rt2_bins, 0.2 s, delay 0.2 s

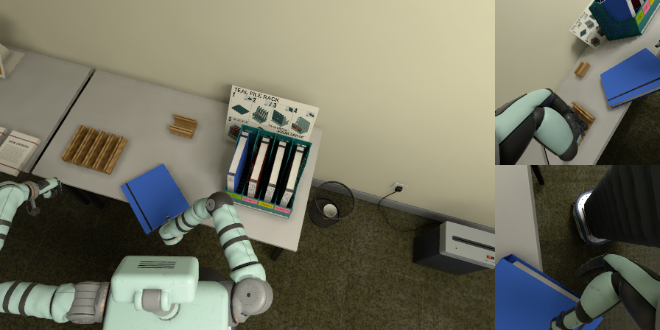R 374 109 69, 74 38 -55, -54 -14 -83, 71, tips 13 -3 105, 18 81 105, 3 81 106. L 420 487 313, 0 0 -100, -86 51 0, 0, tips 18 -37 67, 15 -40 105, 6 -37 62. Base. Camera -25 -162 1523, 43 -4 -90, 1 -100 5

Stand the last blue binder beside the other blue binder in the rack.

0 128 128 122 125 123 138 32 128 128 128 128 128 128 128 128 128 128 128 128 128 128 128 255 128 128 128 128 128 128 128 128 128 128 128 128
